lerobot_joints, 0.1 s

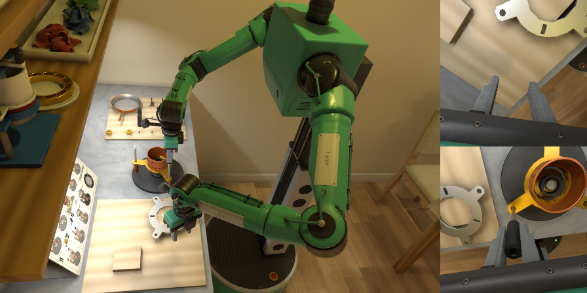R joints 52 6 -76 89 52 -97 76, 497 87 184, 0 0 -100, 0 -100 0, 18. L joints 33 64 -61 107 61 -75 -19, 469 384 131, 0 -1 -100, -87 -50 0, 42. Torso joints 902. Base. Camera 562 965 1015, -21 -73 -65, -98 15 14
{"right_j1.pos": 52.3, "right_j2.pos": 5.6, "right_j3.pos": -76.0, "right_j4.pos": 88.9, "right_j5.pos": 51.6, "right_j6.pos": -97.0, "right_j7.pos": 76.1, "right_grip.pos": 17, "left_j1.pos": 33.3, "left_j2.pos": 63.8, "left_j3.pos": -60.7, "left_j4.pos": 107.1, "left_j5.pos": 61.1, "left_j6.pos": -74.6, "left_j7.pos": -19.5, "left_grip.pos": 38, "t1.pos": 902.2, "forward.pos": 0.0, "left.pos": 0.0, "turn_left.pos": 0.0}

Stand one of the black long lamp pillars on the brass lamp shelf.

{"right_j1.pos": 52.0, "right_j2.pos": 5.5, "right_j3.pos": -76.2, "right_j4.pos": 88.4, "right_j5.pos": 51.3, "right_j6.pos": -96.5, "right_j7.pos": 75.8, "right_grip.pos": 11, "left_j1.pos": 33.3, "left_j2.pos": 63.8, "left_j3.pos": -60.7, "left_j4.pos": 107.1, "left_j5.pos": 61.1, "left_j6.pos": -74.6, "left_j7.pos": -19.5, "left_grip.pos": 38, "t1.pos": 902.2, "forward.pos": 0.0, "left.pos": 0.0, "turn_left.pos": 0.0}
